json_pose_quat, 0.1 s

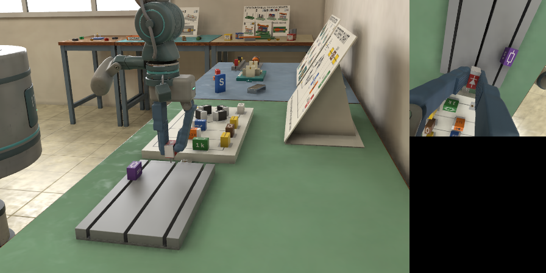R 424 -300 65, 0 0 -100, -84 54 0, 17. Base. Camera 221 -1076 356, 33 89 -32, 94 -35 -2
{"arm": {"position": [0.424, -0.300, 0.065], "rotation": [0.002, -0.480, 0.877, 0.000], "gripper": 0.017}, "base": [0.000, 0.000, 0.000]}

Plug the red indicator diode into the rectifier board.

{"arm": {"position": [0.427, -0.293, 0.086], "rotation": [0.002, -0.461, 0.888, 0.000], "gripper": 0.000}}
